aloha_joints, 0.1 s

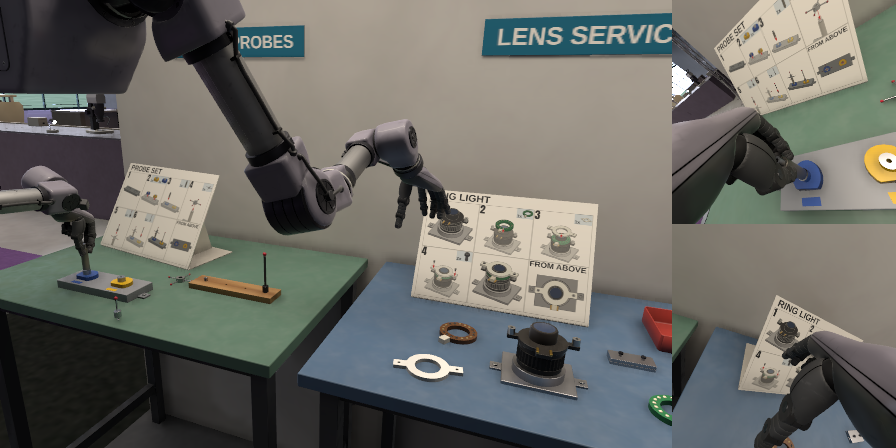R joints 18 18 88 4 -68 25, 584 -428 1120, 7 3 -100, 91 -41 5, 96, tips 15 -12 123, 26 105 124, 5 106 125, -16 106 122, -40 102 103. L joints -16 19 101 -1 -52 32, 391 409 982, -1 1 -100, -93 -36 0, 9, tips 16 -34 124, 21 -57 126, 5 -59 125, -12 -41 57, -28 -39 52. Torso joints 716. Base. Camera -449 -623 1399, 90 34 -28, 36 -93 2
[-0.280, 0.331, 1.761, -0.012, -0.905, 0.560, 0.10, 0.016, -0.034, 0.124, 0.021, -0.057, 0.126, 0.005, -0.059, 0.125, -0.012, -0.041, 0.057, -0.028, -0.039, 0.052, 0.316, 0.316, 1.533, 0.074, -1.193, 0.443, 1.00, 0.015, -0.012, 0.123, 0.026, 0.105, 0.124, 0.005, 0.106, 0.125, -0.016, 0.106, 0.122, -0.040, 0.102, 0.103, 0.716, 0.000, 0.000, 0.000]

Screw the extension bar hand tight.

[-0.306, 0.499, 1.780, 0.465, -0.806, 0.023, 0.00, 0.017, -0.051, 0.118, 0.020, -0.049, 0.123, 0.005, -0.052, 0.122, -0.011, -0.041, 0.056, -0.027, -0.039, 0.052, 0.316, 0.315, 1.533, 0.073, -1.193, 0.443, 1.00, 0.015, -0.012, 0.123, 0.026, 0.105, 0.124, 0.005, 0.106, 0.125, -0.016, 0.106, 0.122, -0.040, 0.102, 0.103, 0.716, 0.000, 0.000, 0.000]
